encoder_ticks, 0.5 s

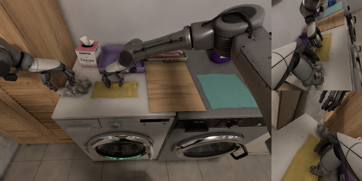R joints 93 28 -98 89 111 -31 -23, 618 115 40, 0 0 -100, 0 100 0, 44, tips 14 21 134, 25 81 135, 7 81 136, -11 82 131. L joints 107 94 -122 132 93 -25 -1, 522 315 137, 0 0 -100, -62 79 0, 49, tips 13 -19 134, 25 -83 136, 7 -83 135, -11 -84 131. Torso joints 706. Base. Head 0 49. Camera 134 2 552, 66 0 -75, 0 -100 0
3105,2362,938,3064,3313,1699,1791,44,14,21,134,25,81,135,7,81,136,-11,82,131,3269,3118,655,3553,3111,1764,2041,49,13,-19,134,25,-83,136,7,-83,135,-11,-84,131,706,0,0,2048,2048,2603

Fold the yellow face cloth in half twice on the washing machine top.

3086,2356,929,3061,3293,1719,1790,44,13,21,134,25,80,135,7,80,136,-11,81,131,3269,3118,655,3553,3111,1764,2041,49,13,-19,134,25,-83,136,7,-83,135,-11,-84,131,706,0,0,2048,2048,2603
